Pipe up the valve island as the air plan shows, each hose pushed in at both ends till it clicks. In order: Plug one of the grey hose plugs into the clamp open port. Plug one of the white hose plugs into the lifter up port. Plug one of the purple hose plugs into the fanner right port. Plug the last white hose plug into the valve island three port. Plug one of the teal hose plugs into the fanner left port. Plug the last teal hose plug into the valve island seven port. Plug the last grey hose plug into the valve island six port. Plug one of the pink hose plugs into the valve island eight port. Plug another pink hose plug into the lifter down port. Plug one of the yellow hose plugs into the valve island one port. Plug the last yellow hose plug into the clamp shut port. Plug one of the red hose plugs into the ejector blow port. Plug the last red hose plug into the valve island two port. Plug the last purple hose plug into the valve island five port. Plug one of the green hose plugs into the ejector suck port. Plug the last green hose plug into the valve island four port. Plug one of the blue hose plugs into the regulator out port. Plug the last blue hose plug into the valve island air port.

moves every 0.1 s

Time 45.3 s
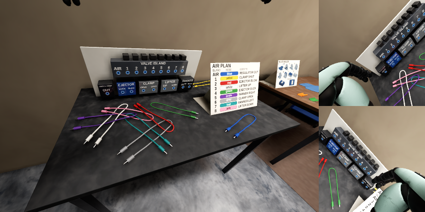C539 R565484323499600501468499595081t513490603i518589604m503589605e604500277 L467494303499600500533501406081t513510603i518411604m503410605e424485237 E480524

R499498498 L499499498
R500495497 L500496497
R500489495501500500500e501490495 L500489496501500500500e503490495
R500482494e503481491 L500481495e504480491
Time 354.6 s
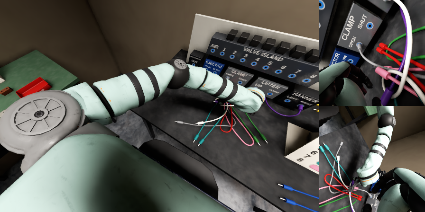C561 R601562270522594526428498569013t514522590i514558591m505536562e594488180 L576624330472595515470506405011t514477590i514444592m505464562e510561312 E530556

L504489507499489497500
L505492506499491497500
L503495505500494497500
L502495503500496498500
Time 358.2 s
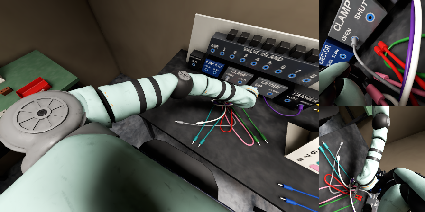C561 R601562270522594526428498569013t514522590i514558591m505536562e594488180 L580633336480597509482505402009t514476591i515445591m505464562e512566306 E530556

hold
hold
hold
hold
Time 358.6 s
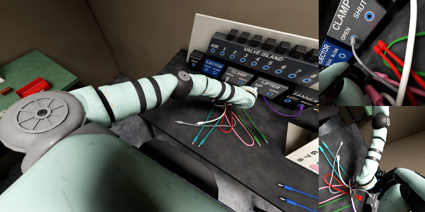C561 R601562270522594526428498569013t514522590i514558591m505536562e594488180 L579633336480597509482506402009t514476590i515445591m505464562e512567306 E530556

Lt501501501
hold
Lt501502501
hold
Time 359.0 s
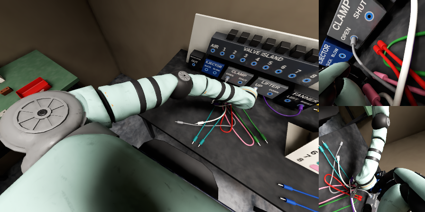C561 R601562270522594526428498569013t514522590i514558591m505536562e594488180 L579634336480597510482506402009t514476590i515445591m505464562e512567306 E530556

hold
hold
L499499499499500500500
L499499499497500500500
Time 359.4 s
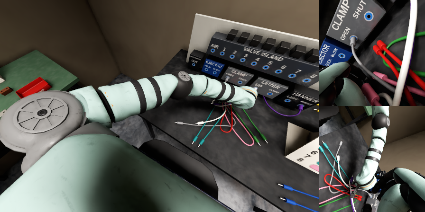C561 R601562270522594526428498569013t514522590i514558591m505536562e594488180 L580634336479597509482505402009t514476590i515445591m505464562e512567306 E530556

L498500499495501501500t501501500
L498501500494501501500
L499500500494501501500
L499500500494501501500
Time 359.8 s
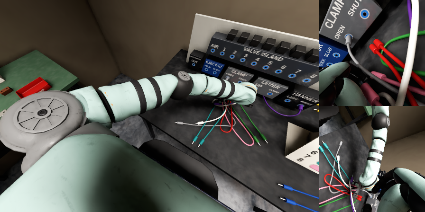C561 R601562270522594526428498569013t514522590i514558591m505536562e594488180 L580634336478597500480495402010t515477590i515445591m505464562e513567306 E530556

L498500500495500500500t500500501
L498500500497500500500
Li500500501
hold
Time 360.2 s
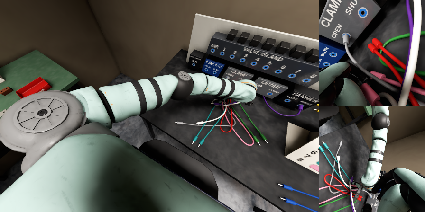C561 R601562270522594526428498569013t514522590i514558591m505536562e594488180 L580634336478597496480491402009t515476590i515445591m505464562e513567305 E530556

hold
hold
Lt500495500i501504500
hold
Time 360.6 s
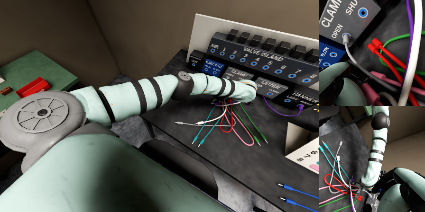C561 R601562270522594526428498569013t514522590i514558591m505536562e594488180 L580634336478597496480492402006t515475590i515447591m505464562e513567305 E530556

Li500505500
Li500504500
Li500504501
Li500504501
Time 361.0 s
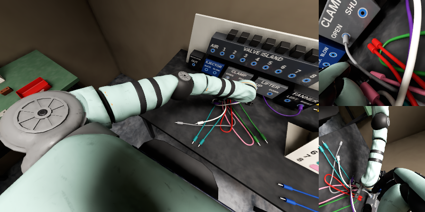C561 R601562270522594526428498569013t514522590i514558591m505536562e594488180 L580634336478597496480491402002t514472590i515452591m505464562e513567306 E530556

Lt500497501i500504501
Li500505500
Lt500496500i501505499
Lt500499500i501505499
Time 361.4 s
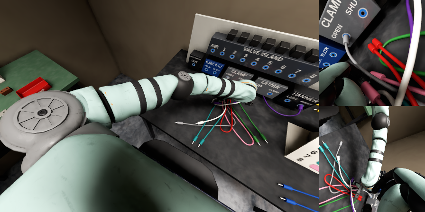C561 R601562270522594526428498569013t514522590i514558591m505536562e594488180 L580634336478597496480491402000t514470590i516456592m505464562e513567306 E530556

Lt500501500
Lt500497499i500503498
Lt501490496i501508494m500500498
Lt502485492i503513490m500500497
